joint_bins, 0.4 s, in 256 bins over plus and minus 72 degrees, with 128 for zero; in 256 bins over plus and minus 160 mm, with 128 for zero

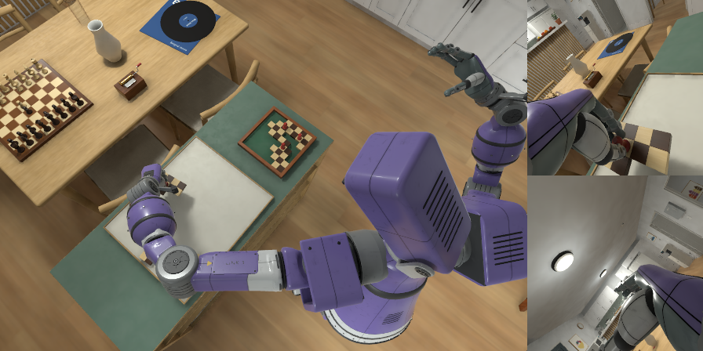R joints 39 42 17 120 -74 50 -120, 414 -199 546, 0 99 16, 97 -4 24, 96, tips 15 -12 123, 21 106 124, 4 106 125, -13 107 122. L joints 101 87 -113 70 114 -31 -23, 412 612 108, -1 0 -100, -99 -11 1, 8, tips 15 -33 125, 24 -56 126, 7 -56 125, -10 -38 60. Torso joints 516. Base. Camera 5 338 1134, 34 -8 -94, -18 -98 2

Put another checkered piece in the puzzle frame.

128 128 128 128 128 128 128 255 128 128 128 128 128 128 128 128 128 128 128 128 133 128 132 150 72 121 199 0 128 128 128 128 128 128 128 128 128 128 128 128 128 128 128 128
